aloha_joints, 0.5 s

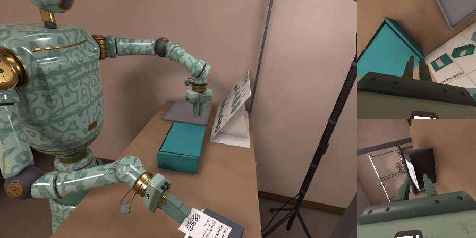R joints 22 18 -25 93 -21 -58 -12, 621 -275 78, 91 -29 -31, -29 9 -95, 34. L joints 97 33 -101 77 120 -93 18, 572 213 141, 0 0 -100, 80 60 0, 14. Torso joints 317. Base. Camera 696 -619 565, -22 85 -47, 97 26 0
[1.696, 0.574, -1.771, 1.338, 2.099, -1.630, 0.321, 0.13, 0.375, 0.320, -0.440, 1.628, -0.360, -1.009, -0.212, 0.31, 0.317, 0.000, 0.000, 0.000]

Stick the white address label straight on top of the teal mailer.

[1.695, 0.574, -1.771, 1.337, 2.099, -1.630, 0.320, 0.13, 0.401, 0.318, -0.442, 1.591, -0.355, -0.990, -0.215, 0.31, 0.317, 0.000, 0.000, 0.000]
